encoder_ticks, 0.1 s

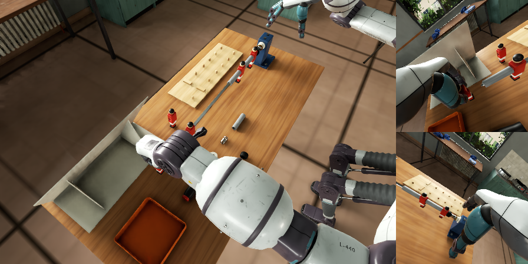R joints 112 32 -47 120 56 -116 63, 689 -74 1064, 0 0 -100, 100 0 0, 119, tips 21 -14 152, 30 130 154, 6 130 155. L joints -19 103 56 82 95 -54 4, 781 665 950, 0 0 -100, -100 -1 0, 18, tips 21 -37 153, 33 -76 155, 9 -76 155. Torso joints 289. Camera 502 851 1619, 30 -45 -84, -82 -57 1
3323,2417,1511,3409,2685,733,2766,119,21,-14,152,30,130,154,6,130,155,1831,3223,2680,2977,3134,1433,2091,18,21,-37,153,33,-76,155,9,-76,155,289

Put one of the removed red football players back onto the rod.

3323,2417,1511,3409,2685,733,2765,119,21,-14,152,30,130,154,6,130,155,1832,3217,2670,3008,3112,1445,2121,3,23,-61,146,32,-63,151,8,-63,150,289
